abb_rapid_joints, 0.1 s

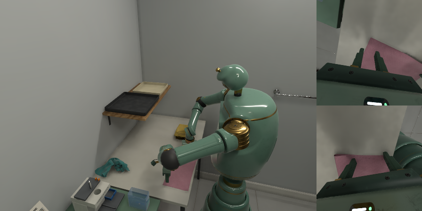R joints 62 38 -106 111 73 -81 4, 314 -151 14, 1 0 -100, -97 -25 -1, 79. L joints 84 34 -119 103 90 -69 -74, 397 167 62, 0 0 -100, 17 -98 0, 32. Torso joints 392. Base. Camera 144 1048 1010, 29 -85 -43, -95 -30 -3
T_ROB_R: MoveAbsJ [62.2,37.7,-106.3,111.2,73.1,-81.3,3.8], vmax, fine, tool0;
T_ROB_R: g_MoveTo 79.3;
T_ROB_L: MoveAbsJ [83.7,34.3,-118.6,103.3,89.8,-69.3,-74.2], vmax, fine, tool0;
T_ROB_L: g_MoveTo 31.6;
Set_torso [391.6];
Set_base [0.0,0.0,0.0];

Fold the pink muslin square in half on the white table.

T_ROB_R: MoveAbsJ [62.0,37.9,-106.1,111.2,72.2,-81.3,5.4], vmax, fine, tool0;
T_ROB_R: g_MoveTo 83.3;
Set_base [-0.1,0.0,0.0];
